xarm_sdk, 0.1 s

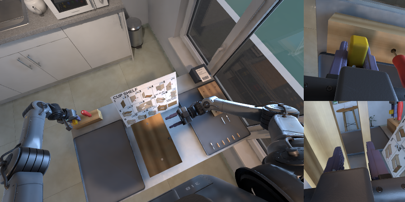R 287 -169 202, 0 100 0, 100 0 0, 43. L 562 371 105, -1 0 -100, 1 -100 0, 26. Base. Camera 209 -22 963, 30 -13 -94, -40 -92 0
right.set_servo_cartesian([287.3, -168.9, 201.5, -60.0, -89.9, -30.0])
right.set_gripper_position(386)
left.set_servo_cartesian([562.0, 370.8, 104.9, 179.7, 0.3, 0.5])
left.set_gripper_position(231)
base.move(0.0, 0.0, 0.0)

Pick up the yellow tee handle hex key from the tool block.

right.set_servo_cartesian([287.6, -168.4, 201.6, -36.8, -89.9, -53.2])
left.set_servo_cartesian([562.8, 372.6, 127.9, 179.8, 0.1, 0.5])
left.set_gripper_position(0)
